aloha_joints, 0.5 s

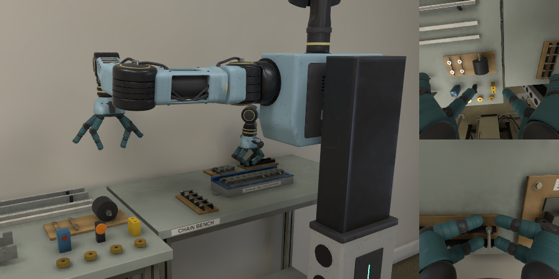R joints 66 28 -84 70 70 -77 -45, 553 -157 13, 5 -1 -100, 3 100 0, 14, tips 19 -15 109, 19 15 109, -19 15 109, -19 -15 109. L joints 89 96 -82 109 -88 97 -83, 372 474 221, 0 0 -100, -11 -99 0, 112, tips 19 92 115, 19 -92 115, -19 -32 131, -19 31 132. Torso joints 765. Base. Camera -739 828 483, 83 -51 -22, -52 -85 1
[1.553, 1.678, -1.431, 1.897, -1.531, 1.687, -1.455, 1.00, 0.019, 0.092, 0.115, 0.019, -0.092, 0.115, -0.019, -0.032, 0.131, -0.019, 0.031, 0.132, 1.158, 0.485, -1.461, 1.223, 1.216, -1.335, -0.783, 0.13, 0.019, -0.015, 0.109, 0.019, 0.015, 0.109, -0.019, 0.015, 0.109, -0.019, -0.015, 0.109, 0.765, 0.000, 0.000, 0.000]

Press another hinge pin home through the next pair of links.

[1.553, 1.678, -1.431, 1.898, -1.531, 1.687, -1.454, 1.00, 0.019, 0.092, 0.115, 0.019, -0.091, 0.115, -0.019, -0.032, 0.131, -0.019, 0.031, 0.131, 1.150, 0.484, -1.462, 1.219, 1.214, -1.329, -0.785, 0.13, 0.019, -0.015, 0.109, 0.019, 0.015, 0.109, -0.019, 0.014, 0.109, -0.019, -0.015, 0.109, 0.765, 0.000, 0.000, 0.000]
